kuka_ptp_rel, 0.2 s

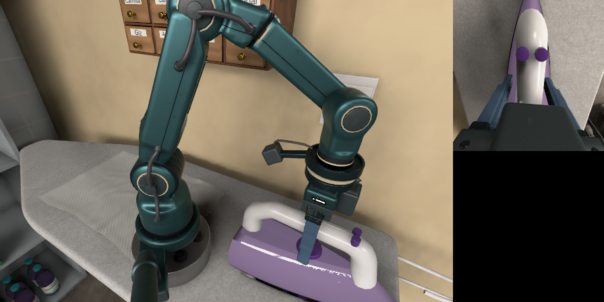R joints 16 14 114 0 52 32, 223 -108 968, 0 0 -100, -75 -66 0, 51. Camera 23 -314 1307, 22 81 -54, 97 -26 0

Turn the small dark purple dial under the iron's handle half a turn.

PTP_REL {A1 0.03, A2 -0.02, A3 0.02, A4 0.04, A5 -0.03, A6 -10.56}
